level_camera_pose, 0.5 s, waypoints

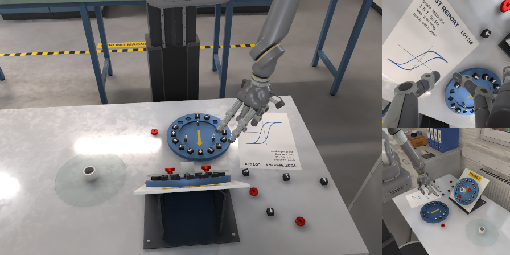R 210 774 841, -6 100 -5, -77 -8 -63, 29, tips 0 -27 176, 30 124 157, 0 25 178, -30 125 157. Base. Camera 1600, 0 69 73, 100 -1 0
R553693460494600495423492437029t500500500i500500500m500500500r500500500 B500500500

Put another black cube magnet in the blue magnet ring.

R565694450497600492472492404029i500500501r500499500
